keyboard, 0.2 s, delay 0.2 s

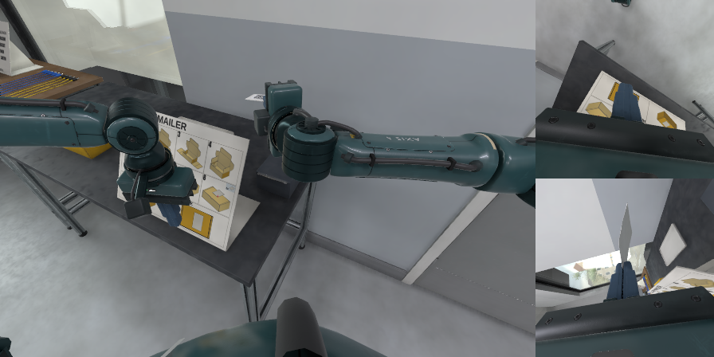R 3 209 442, -22 14 96, 4 99 -14, 0. L -183 379 290, 0 100 1, -99 0 10, 0. Base. Head 6 43. Camera 575, 0 68 73, 100 0 0

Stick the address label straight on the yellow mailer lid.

R> x1 B 2 11 -0.2
